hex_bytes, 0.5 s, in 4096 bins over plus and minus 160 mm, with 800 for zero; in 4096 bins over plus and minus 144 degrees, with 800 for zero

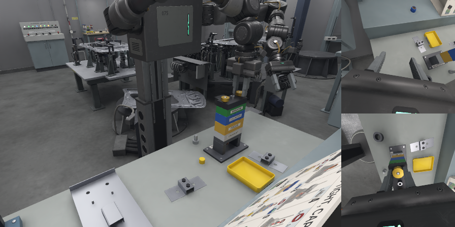R 255 279 727, 0 100 0, 65 0 -76, 27. L 498 310 854, 9 70 -71, -99 0 -13, 66. Base. Camera 528, -1 45 89, 100 2 0

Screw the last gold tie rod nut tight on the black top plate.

8077F7803800800B91DA5800800800800800800667800800800
